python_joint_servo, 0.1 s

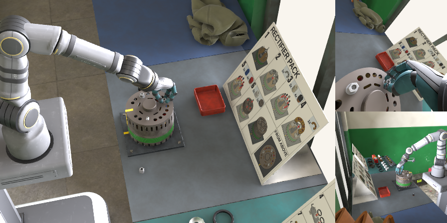R joints 130 -8 123 117 37 28 -46, 494 6 131, -1 -1 -100, 98 21 -1, 4, tips 13 32 104, 21 49 105, 5 47 104. Torso joints 494. Base. Camera 315 -1001 1279, 12 64 -76, 98 -21 -2
arm.servo_j([2.276, -0.138, 2.146, 2.041, 0.651, 0.492, -0.804])
arm.gripper.move(0.004)
arm.move_thumb(0.013, 0.032, 0.104)
arm.move_index(0.021, 0.049, 0.105)
arm.move_middle(0.005, 0.047, 0.104)
torso.move(0.494)
base.move(0.000, 0.000, 0.000)

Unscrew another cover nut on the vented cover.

arm.servo_j([2.425, -0.250, 2.177, 1.957, 0.970, 0.752, -1.344])
arm.gripper.move(0.000)
arm.move_thumb(0.013, 0.049, 0.096)
arm.move_index(0.019, 0.040, 0.102)
arm.move_middle(0.005, 0.043, 0.102)
torso.move(0.495)
